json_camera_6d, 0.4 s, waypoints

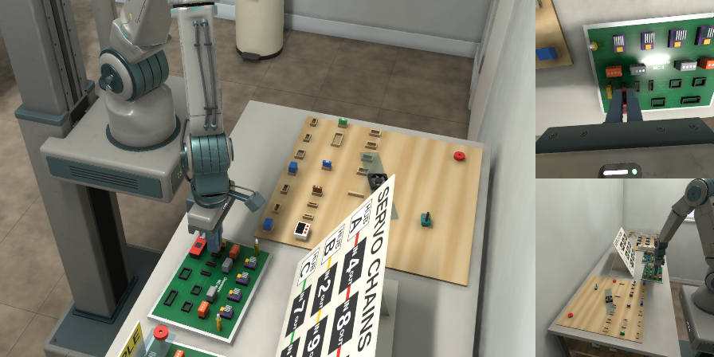R -100 122 1253, -1 74 67, -34 63 -70, 6. Base. Camera 1835, 0 -74 -67
{"arm": {"position": [-0.100, 0.122, 1.253], "rotation": [0.940, 0.233, -0.249, -0.341, 0.625, -0.702], "gripper": 0.006}, "base": [0.000, 0.000, 0.000]}

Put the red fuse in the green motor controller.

{"arm": {"position": [-0.100, 0.128, 1.262], "rotation": [0.940, 0.233, -0.249, -0.341, 0.625, -0.702], "gripper": 0.000}, "base": [0.000, 0.000, 0.000]}
